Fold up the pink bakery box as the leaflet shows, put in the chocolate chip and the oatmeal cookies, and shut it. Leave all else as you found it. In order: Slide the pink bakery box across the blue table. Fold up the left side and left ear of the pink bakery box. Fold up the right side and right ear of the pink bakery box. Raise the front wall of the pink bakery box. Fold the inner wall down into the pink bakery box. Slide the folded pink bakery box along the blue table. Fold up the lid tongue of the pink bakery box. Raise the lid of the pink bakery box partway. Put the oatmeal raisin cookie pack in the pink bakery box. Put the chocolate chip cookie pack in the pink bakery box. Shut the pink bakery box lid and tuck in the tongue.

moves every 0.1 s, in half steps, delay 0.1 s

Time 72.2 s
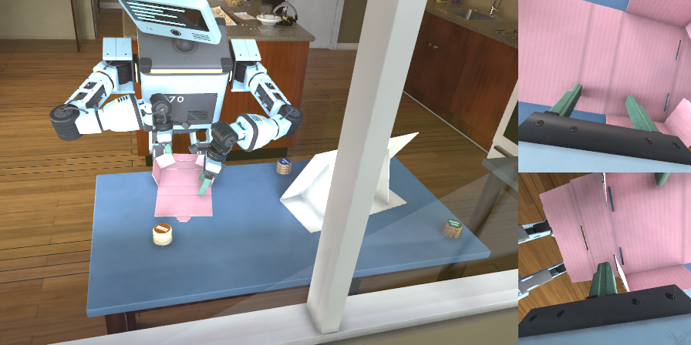C532 R434713605513599502512500401000e353671583 L466719570466594497491500600080e541674625

R475504500506500484500
R472502497508500483500
R468502496508502483500
R464502497508502483500
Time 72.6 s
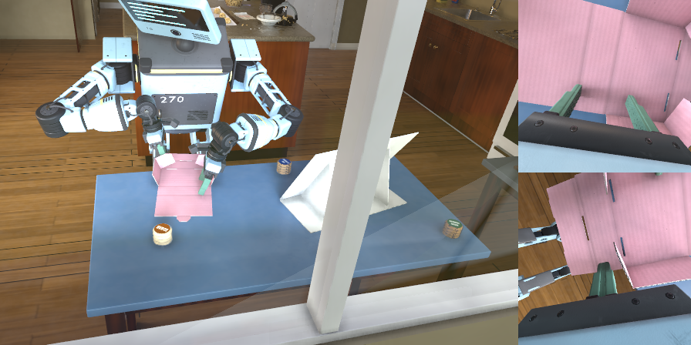C532 R428714606526596506512503401000e339673589 L466719570465594497491500600080e541674625

R466504497508500483500
R472506497506500484500
R479508497506500484500
R485512498506500484500
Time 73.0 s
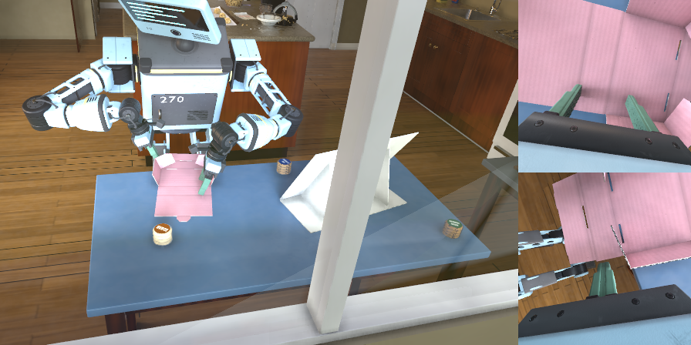C532 R421715605537592510512506401000e324672598 L466719570466594497491500600080e541674625

R494516500502502485500
R499520502499502488500
R501528502495500489500
R499536498493500489500
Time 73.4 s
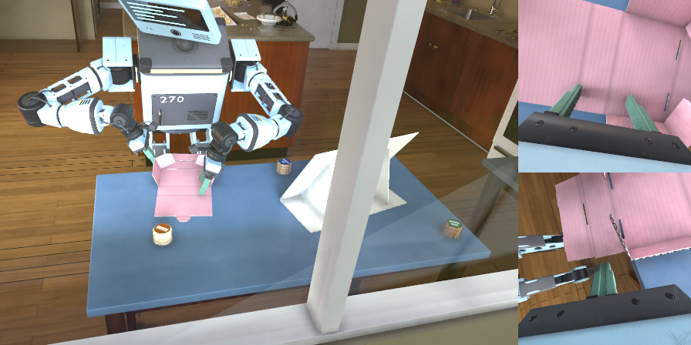C532 R420718606548587511512506401000e317672605 L466719570466594497491500600080e541674625

R501532498492500492500
R506524500495500495500
R515516502497500497500
R523512502
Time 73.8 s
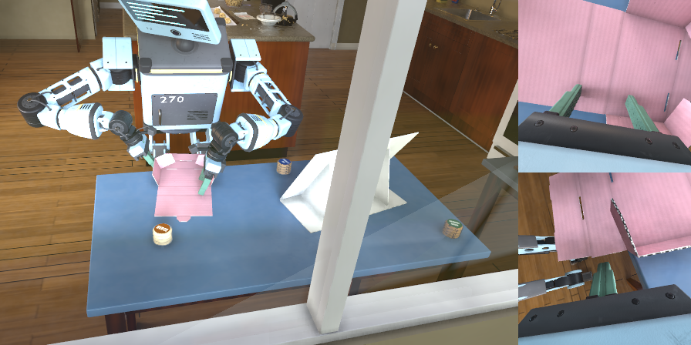C532 R420724606553585507513501401000e314675609 L466719570466594497491500600080e541674625

R518506504
hold
R500500500
hold
R501500498
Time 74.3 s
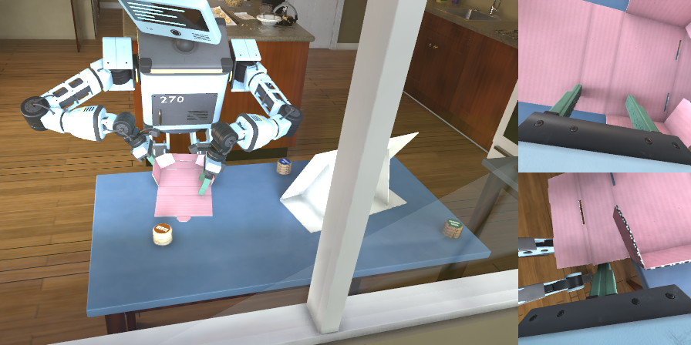C532 R423726606553585507513500401000e317677607 L466719570466594497491500600080e541674625

R506492498502500501500
R512484499503500505500
R513480501503500505500
R510478499503500505500
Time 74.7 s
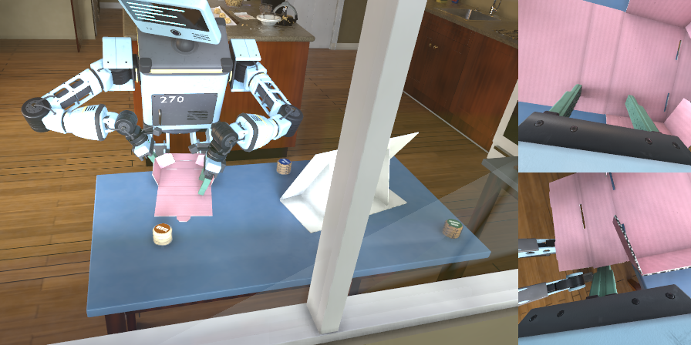C532 R425723606551586508513502401000e319678605 L466719570466594497491500600080e541674625

R510472499503500505500
R512470499502500508500
R512472497498500509500
R508476492494502510500
